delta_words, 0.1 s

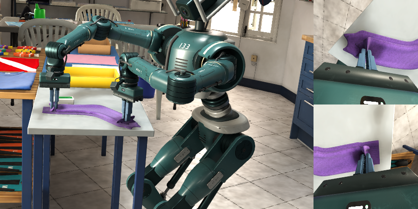R -344 536 1746, -1 100 0, -98 -1 -22, 4. L -67 537 1671, 0 100 1, -70 -1 71, 5. Base. Camera 559, 2 28 96, 100 -8 0

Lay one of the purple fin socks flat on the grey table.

R left 6 up 4 near 2 tipaway 1 tipright 2 open 38 L right 6 up 5 near 9 tipaway 1 tipleft 2 open 37
